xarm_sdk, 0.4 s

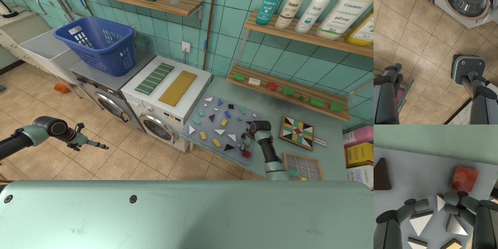R 414 -363 25, 0 0 -100, -96 29 0, 25, tips 0 -21 130, 12 21 131, -12 21 131. L 346 512 157, 0 0 -100, 0 -100 0, 126, tips 0 75 145, 12 -74 147, -12 -74 147. Base. Camera 119 1 801, 50 0 -87, 0 -100 0
right.set_servo_cartesian([414.2, -362.9, 25.2, 179.9, -0.2, -107.1])
right.set_gripper_position(168)
right.move_thumb(0.0, -20.6, 129.6)
right.move_index(11.5, 21.4, 130.9)
right.move_middle(-11.5, 21.4, 130.9)
left.set_servo_cartesian([345.7, 511.7, 156.7, 179.9, 0.1, 0.0])
left.set_gripper_position(850)
left.move_thumb(0.0, 75.1, 145.4)
left.move_index(11.5, -74.1, 146.5)
left.move_middle(-11.5, -74.1, 146.5)
base.move(0.0, 0.0, 0.0)

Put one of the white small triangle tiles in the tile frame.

right.set_servo_cartesian([410.6, -350.3, 23.0, 179.9, -0.2, -106.8])
right.set_gripper_position(149)
right.move_thumb(0.0, -20.5, 128.7)
right.move_index(11.5, 16.9, 130.0)
right.move_middle(-11.5, 17.0, 129.9)
left.set_servo_cartesian([345.7, 511.9, 156.7, 179.9, 0.1, 0.0])
base.move(0.1, 0.2, 0.0)
